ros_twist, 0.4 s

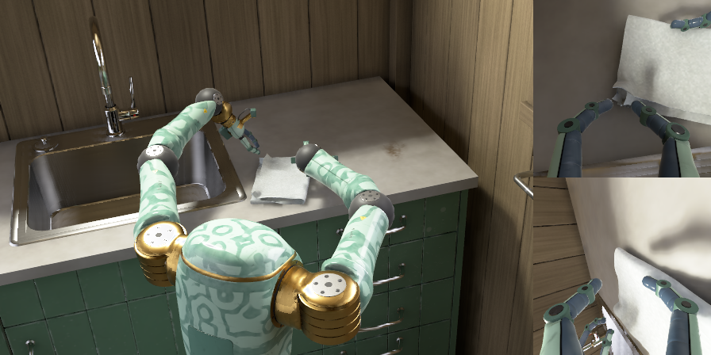R 595 167 947, 73 47 -50, -42 -27 -87, 36, tips 0 -24 97, 0 23 97. L 579 297 957, 38 -45 -81, -83 -55 -8, 16, tips 0 13 96, 0 -13 96. Camera -764 -604 1856, 71 47 -52, 51 -86 -7

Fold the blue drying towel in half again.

right_twist: {linear: {x: 0.000, y: -0.001, z: 0.000}, angular: {x: 0.00, y: 0.00, z: 0.00}}
right_gripper: {position: 0.036}
right_thumb: {thumb_x: 0.000, thumb_y: 0.000, thumb_z: 0.000}
right_index: {index_x: 0.000, index_y: 0.000, index_z: 0.000}
left_twist: {linear: {x: 0.034, y: -0.076, z: -0.030}, angular: {x: 0.13, y: 0.29, z: -0.07}}
left_gripper: {position: 0.016}
left_thumb: {thumb_x: 0.000, thumb_y: 0.000, thumb_z: 0.000}
left_index: {index_x: 0.000, index_y: 0.000, index_z: 0.000}
